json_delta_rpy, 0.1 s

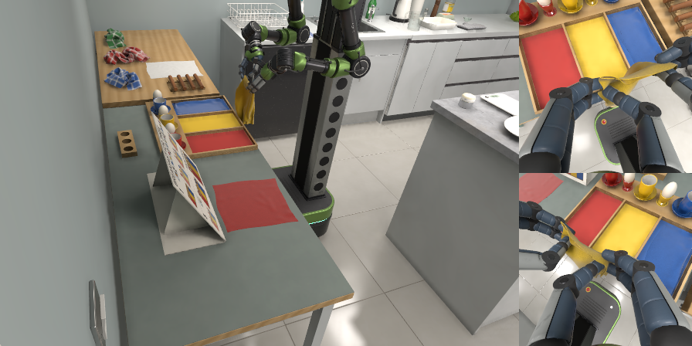R 342 2 1012, 55 43 -72, 62 -79 0, 0, tips 0 -7 146, 12 3 147, -12 5 148. L 344 89 994, 56 -28 -78, -44 -90 0, 0, tips 0 4 141, 12 -6 144, -12 -8 145. Base. Camera 925 1543 1685, -34 -73 -60, -93 36 8

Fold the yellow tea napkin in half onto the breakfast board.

{"right": {"position": {"x": 8.0, "y": -0.5, "z": -3.1}, "rotation": {"roll": -0.1, "pitch": 0.3, "yaw": -0.1}}, "left": {"position": {"x": 6.9, "y": -0.1, "z": -4.0}, "rotation": {"roll": 0.0, "pitch": 0.5, "yaw": 0.5}}}
